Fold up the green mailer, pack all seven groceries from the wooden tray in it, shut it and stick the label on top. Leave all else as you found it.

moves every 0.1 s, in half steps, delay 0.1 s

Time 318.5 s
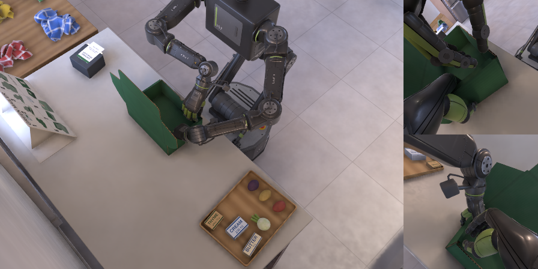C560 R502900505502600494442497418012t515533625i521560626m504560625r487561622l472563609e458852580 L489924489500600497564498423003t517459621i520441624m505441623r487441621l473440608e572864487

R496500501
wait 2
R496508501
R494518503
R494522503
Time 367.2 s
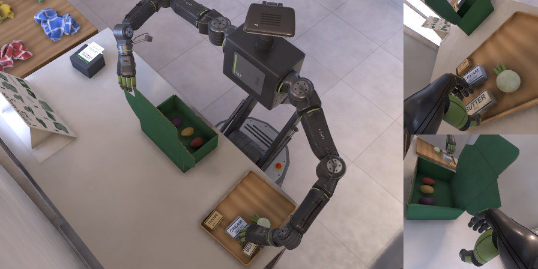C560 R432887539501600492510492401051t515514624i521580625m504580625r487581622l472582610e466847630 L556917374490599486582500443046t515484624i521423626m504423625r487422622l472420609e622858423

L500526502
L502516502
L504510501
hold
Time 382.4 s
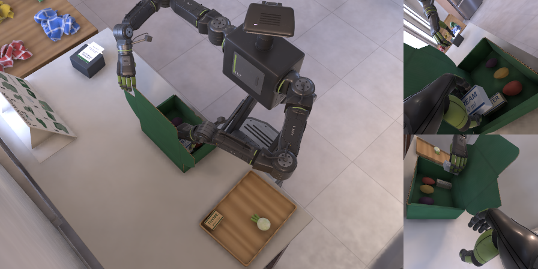C560 R432888540501600492509492401051t515514624i521580625m504580625r487581622l472582610e466847630 L488895472487598488568500426047t515485624i521423625m504422625r487423622l473426609e575851424

L451522562
L472556541
L491584518e484540515
L501596504e497546509
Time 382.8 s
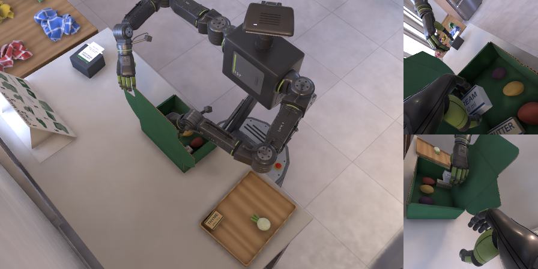C560 R432887540501600492510492401051t515514624i521580625m504580625r487581622l472582610e466847630 L477901485488599488567499426047t515485624i521423625m504422625r487423622l473426609e561854431

L504584499
L506562501
L502536502
L502524502
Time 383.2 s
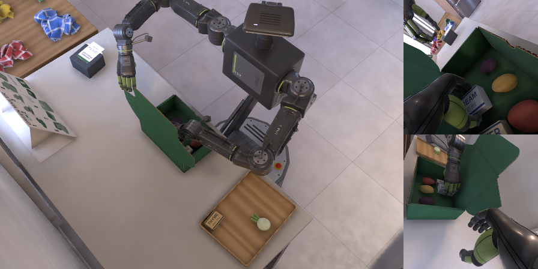C560 R432887539501600492510492401051t515514624i521580625m504580625r487581622l472582610e466847630 L477919486488599488567500426047t515485624i521423625m504422625r487423622l473426609e561862432

L502516500
L502510498
L502506498
Lm500504499r501503499
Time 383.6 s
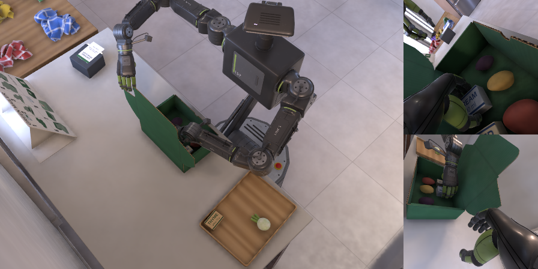C560 R432887540501600492509492401051t515514624i521580625m504580625r487581622l472582610e466847630 L477923486487599488567500426047t515485624i521423625m504422625r487423622l473426609e561865433

hold
hold
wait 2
L504496499
hold
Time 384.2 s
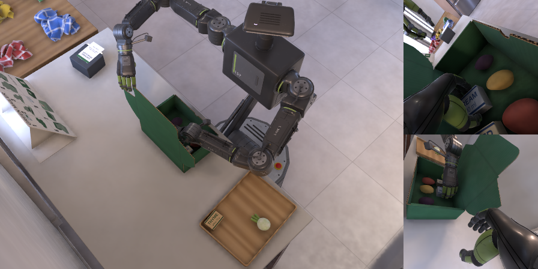C560 R432887540501600492510492401051t515514624i521580625m504580625r487581622l472582610e466847630 L477924486487599488567500426047t515485624i521423625m504422625r488423621l473426609e561865433

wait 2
L504498499t500492499i500504500m500502500r500501500
Lt500501500i500501500m500501500r500501500
L502498500t500502500i500498500m500498500r500498500l500498500
Lt500504500i500496500m500496500r500496500l500495500
hold
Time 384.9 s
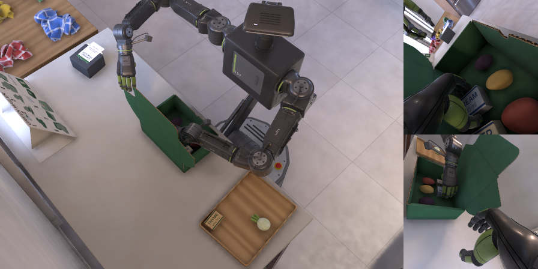C560 R432887540501600492510492401051t515514624i521580625m504580625r487581622l472582610e466847630 L477924486487599488567500426050t515487624i521422626m504422625r488423621l473426609e561865433

Lr500497500
Lr500498500l500494500
hold
Lt500499500l500495500
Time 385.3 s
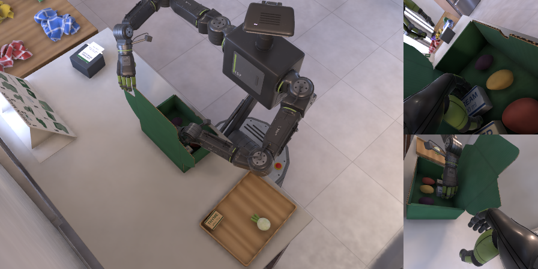C560 R432887540501600492510492401051t515514624i521580625m504580625r487581622l472582610e466847630 L477924486487599488567500426056t515489624i521418626m504418625r488418621l473420609e561865433

hold
hold
L502472500
L502444500
L502420500
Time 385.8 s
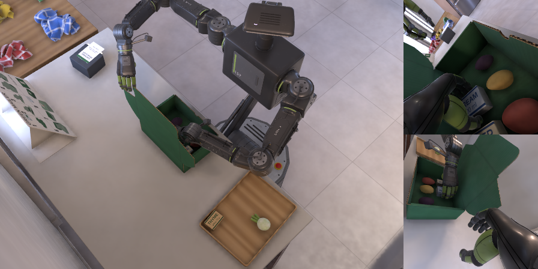C560 R432887540501600492510492401051t515514624i521580625m504580625r487581622l472582610e466847630 L477922486487599488567500426055t515489624i521418626m504418625r488418621l473415609e561865433

L506408497i500499500m500499500e500448490
L514408488500494500500e508444487
L527424476500488500500t500501500m500498500r500498500l500499500e527454480
L548456456500480500500i500499500m500499500e550472472
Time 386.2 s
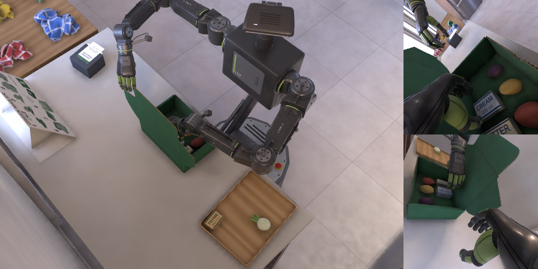C560 R432887540501600492510492401051t515514624i521580625m504580625r487581622l472582610e466847630 L478904485487598488568500427056t515489624i521418626m504418625r488418621l473415609e562854430

L564484442500474500500t500502500i500498500m500498500l500498500e573484464
L575500436500470500500m500499500l500499500
L577502437500468500500t500502500i500498500m500498500r500498500l500499500
L575498438500468500500m500499500l500499500
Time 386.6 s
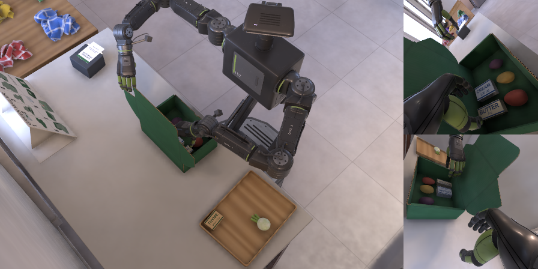C560 R432888540501600492510492401051t515514624i521580625m504580625r487581622l472582610e466847630 L490899473489598486580500440059t515490624i521416626m504416625r488416621l472413609e577850423

L573498438500470498500t500502500i500498500m500498500l500498500
L571496436500470498500i500499500m500499500l500499500
L571498434500470500500i500499500m500499500r500499500l500499500
L573498434500468500500t500501500
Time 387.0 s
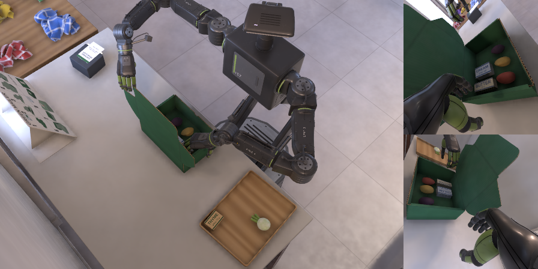C560 R432887540501600492510492401051t515514624i521580625m504580625r487581622l472582610e466847630 L506898460493598484592500461062t515492624i521414626m504414625r488414621l472411609e597850419

L575498434500468500500e592490508
L573498434500470498500
L571498434500470498500
L571500434500470500500
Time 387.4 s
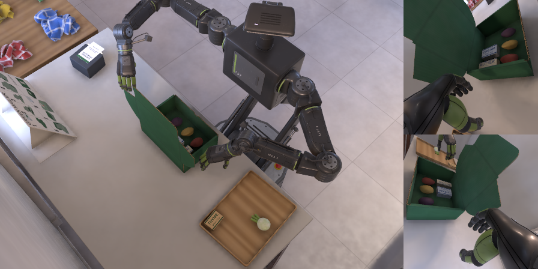C560 R432887540501600491510491401051t515514624i521580625m504580625r487581622l472582610e466846630 L522898445497598483599500484063t515492624i521414626m504414625r488413621l472411609e618849421

L571500434500468500500
L565506437500468500500
L558512440500470498500
L550516442500470498500
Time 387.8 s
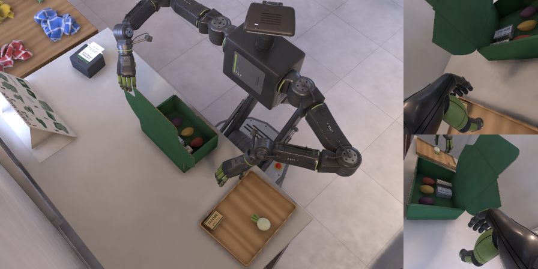C560 R432887540501600492510492401051t515514624i521580625m504580625r487581622l472582610e466846630 L537899431501599483600501507063t515492624i521414626m504414625r488413621l472411609e635849427

L546518442500468500500
L542518445500468500500
L542516447498470500500
L545516449498470500500
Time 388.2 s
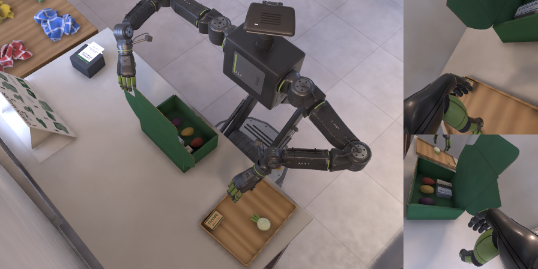C560 R432887540501600492510492401051t515514624i521580625m504580625r487581622l472582610e466846630 L547903419505599484595500530063t515492624i521414626m504414625r488413621l472411609e644849431

L547516448500470500500
L546518446500468498500
L544520445500468498500
L542518445500470500500
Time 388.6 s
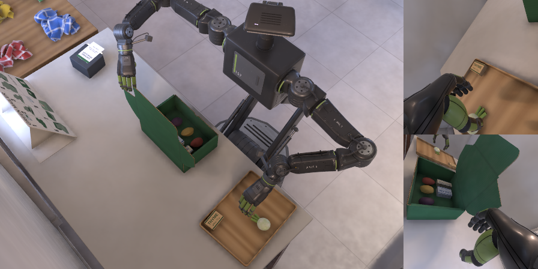C560 R433887540500600492510492401051t515514624i521580625m504580625r487581622l472582610e466846630 L557907407509598485586500551063t515492624i521414626m504414625r488413621l472411609e649849435

L542522447500470500500
L536544458498476500500
L526566472500484500500
L512562486500492500500
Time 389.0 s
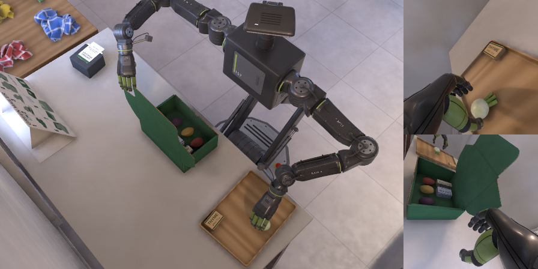C560 R433887540500600492510492401051t515514624i521580625m504580625r487581622l472582610e466846630 L566914397512598487573500568063t515492624i521414626m504414625r488413621l472411609e651849436

L503544495
L498522502
hold
hold
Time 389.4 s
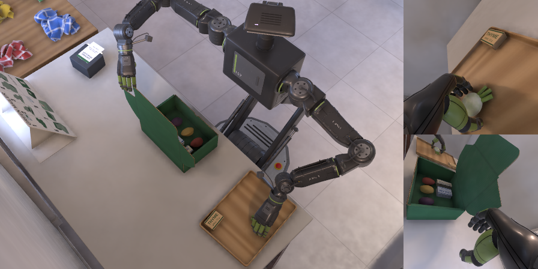C560 R432887539500600492510492401051t515514624i521580625m504580625r487581622l472582610e466846630 L567924395512599488570500571063t515492624i521414626m504414625r488413621l472411609e649851435

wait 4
L500500500
hold
hold
L500498500
hold
Lt500495500i500504500m500505500r500505500l500505500
hold
Li500504500m500505500r500505500l500504500
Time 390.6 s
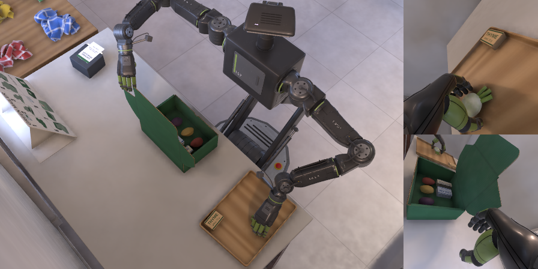C560 R433887540500600492510492401051t515514624i521580625m504580625r487581622l472582610e466846630 L567924395512598488571500571062t515492624i521415626m504415625r488414621l472412609e649851435

Lt500496500i500505500m500505500r500505500l500504500
Lt500496500i500505500m500505500r500505500l500505500
Lt500496500i500505500m500505500r500505500
Lt500496500i500505500m500505500r500505500l500504500
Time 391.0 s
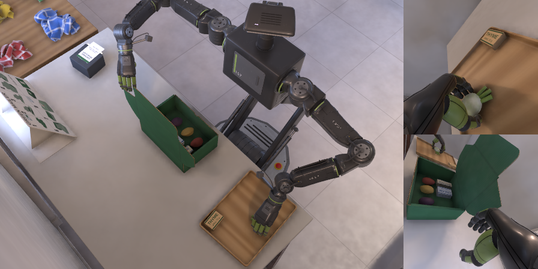C560 R433887540500600492510492401051t515514624i521580625m504580625r487581622l472582610e466846630 L567924395512598488571500571050t515486624i521421626m504422625r488421621l472419609e649851435

Lt500501500i500506500m500500499r500505500l500504500
Li500506500r500505500l500504500
Lt500499500i500501500m500501500r500505500l500505500
Lt500491499i500502499m500503500l500505500
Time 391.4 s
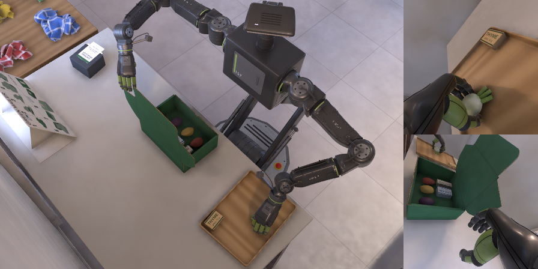C560 R433887540500600492510492401051t515514624i521580625m504580625r487581622l472582610e466846630 L567924395512598488571500571047t515487625i521427626m504423625r488427621l472424609e649851435

Lt501483498i500505499m500505500
Lt501480497i499508498m500505499
L500484500t501482497m500506499r500503499
L500460500t500482497i499510498m500508498l500501500
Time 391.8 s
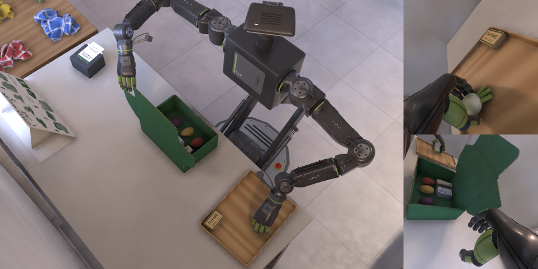C560 R433887540500600492510492401051t515514624i521580625m504580625r487581622l472582610e466846630 L567924395512598488571500571043t516484624i521427625m504423625r488429622l472429609e649851435

L493444509500506500500
L482444525500516500500l500501500
L473454535500524500500
L470470539500528500500
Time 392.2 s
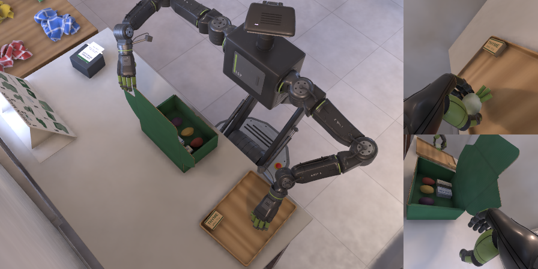C560 R433887540500600492510492401051t515514624i521580625m504580625r487581622l472582610e466846630 L565914397512598487574500567042t516484625i521428625m503424625r488430621l472429609e651849436

L468480541500530500500
L466484542500530500500
L466484542500532500500
L466484542500532500500
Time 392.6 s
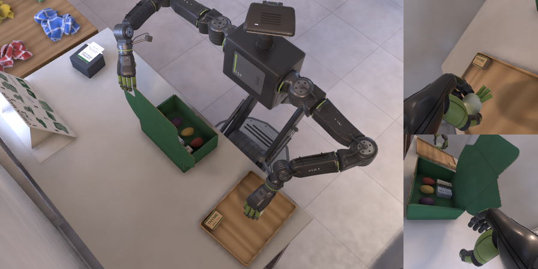C560 R433887540500600492510492401051t515514624i521580625m504580625r487581622l472582610e466846630 L558909406509598484587500549042t516484625i521428625m503424625r488430621l472430609e650849435

L468484541500530500500
L468486541500530500500t498482497
Re500502500 L468486541502530500500e482494489
L468486541502530502500
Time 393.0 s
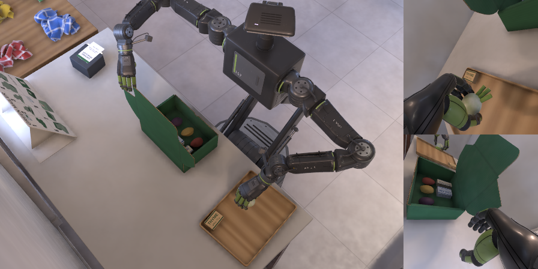C560 R432887540500600492510492401051t515514624i521580625m504580625r487581622l472582610e466846630 L551906414505598483596500528042t516484625i521428625m503424625r488430621l472430609e647850433

L468484541500530502500
L466486544500530500500
L464484542500530500500
L462482542500532500500
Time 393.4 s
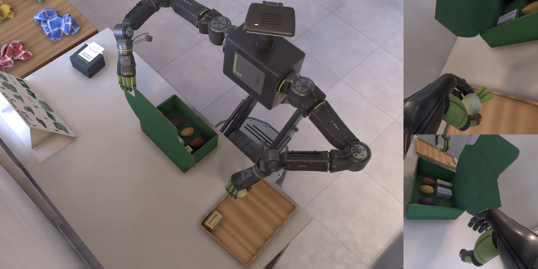C560 R432887540500600492510492401051t515514624i521580625m504580625r487581622l472582610e466847630 L543903424501598482600500505042t515484625i521428625m503424625r487430621l472430609e642849430

L457482549500530500500
L446482557500526500500
L437480562500522500500
L434480567502520502500
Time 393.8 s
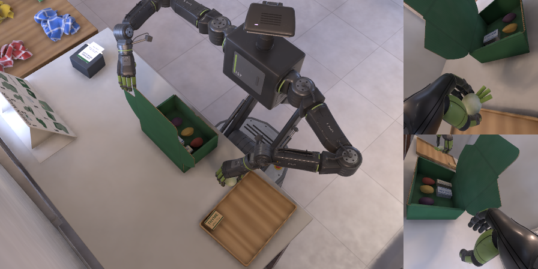C560 R432887540500600492510492401051t515514624i521580625m504580625r487581622l472582610e466847630 L533900434497598482599500483042t515484625i521428625m503424625r487430621l472430609e632849425

Re500500502 L435480567502518502500e415492477
L435478565500518500500
L433482565500520500500
L431492565500520502500
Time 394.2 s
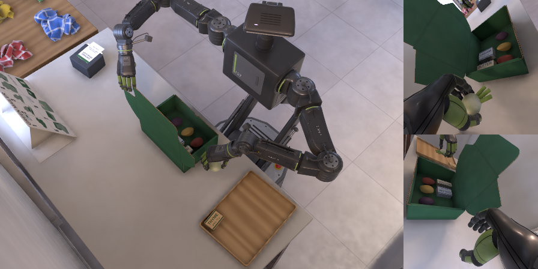C560 R432887540501600492510492401051t515514624i521580625m504580625r487581622l472582610e466847630 L518896448495598483595500469042t515484625i521428625m503424625r487430621l472430609e614848420

L429498566500520502500
L429498566500520502500e400498507
L432498567500518502500e405496513
L432498567500518500500
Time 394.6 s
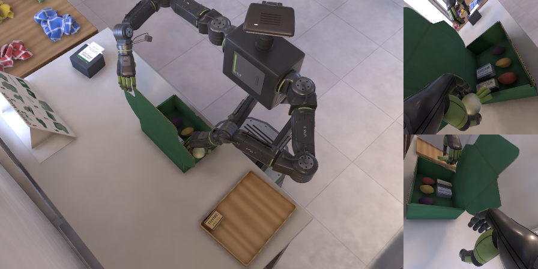C560 R432887540501600492510492401051t515514624i521580625m504580625r487581622l472582610e466847630 L502895463492598484589500455042t515484625i521428625m503424625r487430621l472430609e592848420

L431498565500520500500
L433496565500520502500
L433496565500520502500i500508499
L433496565500520502500
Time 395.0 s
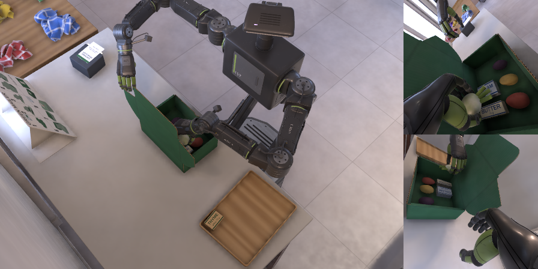C560 R432887540501600492510492401051t515514624i521580625m504580625r487581622l472582610e466847630 L486895477491599486582500442042t515484625i521428625m503424625r487430621l472430609e572848425

L433498565500520502500e420498547
L433498565500518502500
L436510558500516502500
L447536549500514502500
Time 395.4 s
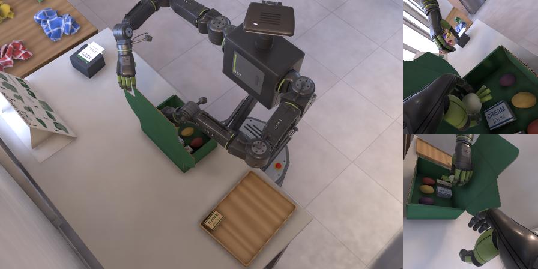C560 R432887540501600492509492401051t515514624i521580625m504580625r487581622l472582610e466846630 L471895491488599487572500431042t515484625i521428625m503424625r487430621l472430609e554849435

L464560532500510502500
L488582512
L502580500
L506558497500500502500e501528504
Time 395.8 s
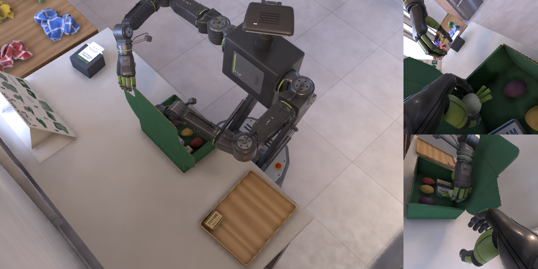C560 R432887540501600492509492401051t515514624i521580625m504580625r487581622l472582610e466846630 L462908499488599488567500426042t515484625i521428625m503424625r487430621l472430609e546857443

L504532497
L502512500
hold
hold
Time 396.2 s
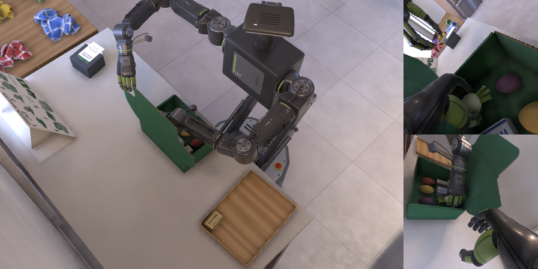C560 R432887540501600492510492401051t515514624i521580625m504580625r487581622l472582610e466847630 L462917498487598488567500426042t515484625i521428625m503424625r487430621l472430609e546861444

L504496499
L504506499
L502522500
L502530500
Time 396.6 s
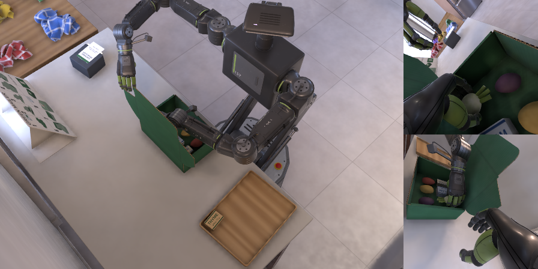C560 R432887540501600492510492401051t515514624i521580625m504580625r487581622l472582610e466847630 L462918498487598488567500426042t515484625i521428625m503424625r487430621l472430609e546862444

L502526500
L502518500
L504512501
L504504501
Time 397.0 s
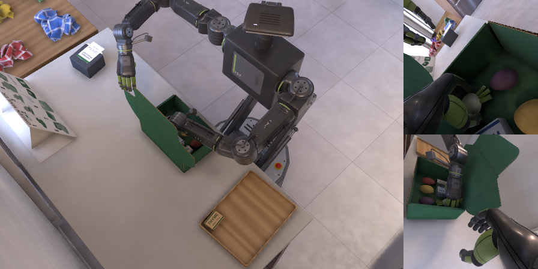C560 R432887540501600492510492401051t515514624i521580625m504580625r487581622l472582610e466847630 L462924498487598488567500426042t515484625i521428625m503424625r487430621l472430609e547865445

hold
L502498500
Lt500482497m501507499
hold
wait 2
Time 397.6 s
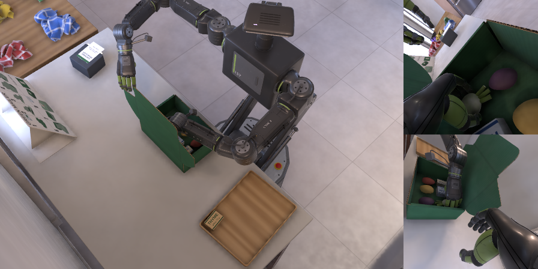C560 R432887540501600492510492401051t515514624i521580625m504580625r487581622l472582610e466847630 L462924498487598488567500426042t515484625i521428625m504425625r487430621l472430609e547866445

L504496501
hold
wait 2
Lt500491498i500504499m500503499r500501500
Lt500501500i500501500m500501500r500501500
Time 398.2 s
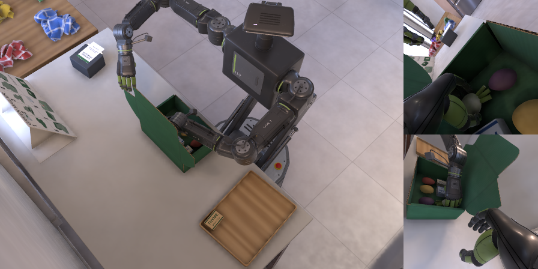C560 R432887540501600492510492401051t515514624i521580625m504580625r487581622l472582610e466847630 L463924499487598488567500426042t515484625i521428625m504425625r487430621l472430609e547866445

Lt500502500i500498500m500498500r500498500l500498500
Lt500504500i500495500m500495500r500495500l500495500
Lt500505500i500490500m500493500r500488500l500487500
Lt500503500i500491500m500495500r500490500
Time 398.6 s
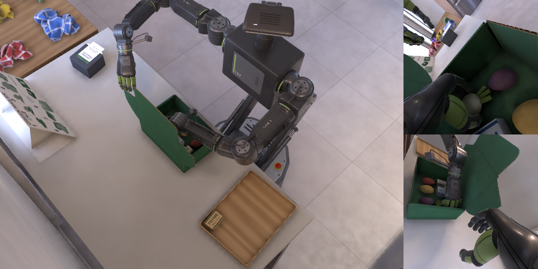C560 R432887540501600492510492401051t515514624i521580625m504580625r487581622l472582610e466847630 L463924499487598488567500426047t515487625i521426625m504422626r487428621l472428609e547866445

Lt500501500i500495500m500498500
Lt500498500
Lm500501500
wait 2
L504472501
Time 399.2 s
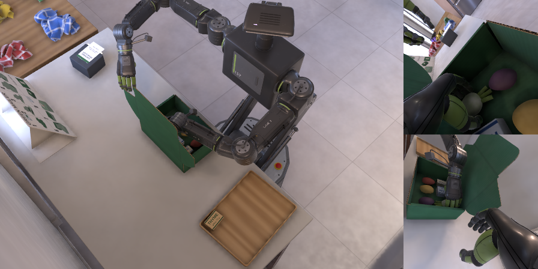C560 R432887540501600492510492401051t515514624i521580625m504580625r487581622l472582610e466847630 L463924498487598488567500426054t515488624i521418625m504418626r487418621l472417609e547866445

L504444501
L504420501
L506410501t500501500m500499500r500499500l500499500e495446493
L515408492500496498500
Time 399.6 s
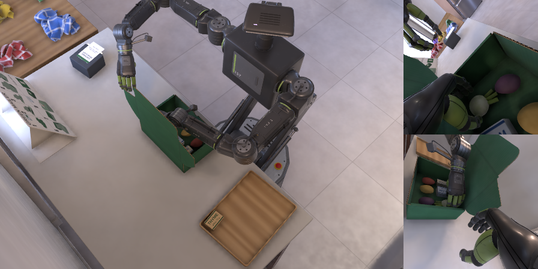C560 R432887540501600492510492401051t515514624i521580625m504580625r487581622l472582610e466847630 L463914499487598488567500426054t515488624i521418625m504419626r487418621l472417609e547861443

L527418478502490498500t500503500i500498500m500497500r500497500l500497500
L546450460504480499500t500502500
L563482448506474499500t500504500i500496500m500496500r500496500l501498500
L570498445506470497500l501498500
